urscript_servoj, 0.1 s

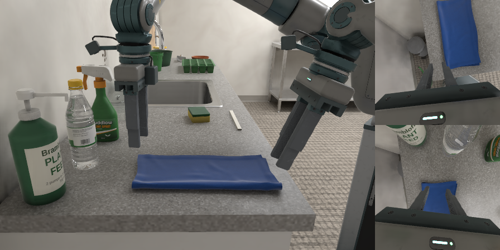R joints -48 136 28 94 -60 61 -100, 622 -415 97, 1 0 -100, -80 -60 -1, 55. L joints 95 8 -89 115 -103 80 -118, 497 -129 101, 24 -25 -94, -73 -68 0, 30. Torso joints 706. Camera 978 90 354, -67 -66 -35, -70 71 0
servoj([-0.8405, 2.3804, 0.4951, 1.6456, -1.0464, 1.0629, -1.7510]) # right
rq_move(146) # right
servoj([1.6510, 0.1465, -1.5545, 2.0113, -1.8042, 1.3897, -2.0632]) # left
rq_move(195) # left
set_torso([0.706])

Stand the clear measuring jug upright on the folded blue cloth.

servoj([-0.6734, 2.2884, 0.4063, 1.7150, -1.0551, 1.1291, -1.6403]) # right
servoj([1.6877, 0.2403, -1.5136, 1.9735, -1.7227, 1.3926, -2.1980]) # left
